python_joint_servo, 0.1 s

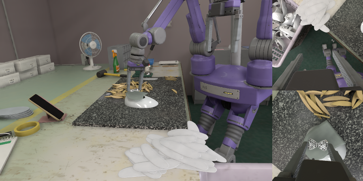R joints -1 18 126 -7 76 101, 448 -194 81, 10 -12 -99, -98 15 -12, 54. L joints 5 -8 90 1 82 -5, 360 210 289, 0 0 -100, 0 -100 0, 80. Torso joints 280. Camera 922 566 357, -51 -80 -31, -83 55 -6
right.servo_j([-0.023, 0.313, 2.198, -0.128, 1.328, 1.771])
right.gripper.move(0.054)
left.servo_j([0.091, -0.134, 1.569, 0.013, 1.429, -0.091])
left.gripper.move(0.080)
torso.move(0.280)

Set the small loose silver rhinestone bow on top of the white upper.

right.servo_j([-0.025, 0.324, 2.213, -0.128, 1.329, 1.773])
right.gripper.move(0.046)
